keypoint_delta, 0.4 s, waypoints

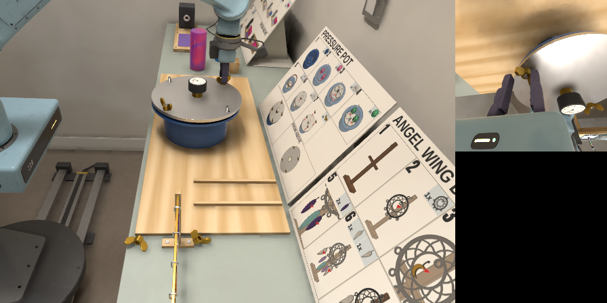R 25 409 860, 0 100 0, 12 0 -99, 30. Base. Camera 549, 5 60 79, 100 -8 0

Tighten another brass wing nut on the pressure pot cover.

R500480498495500500506500502 B500500500
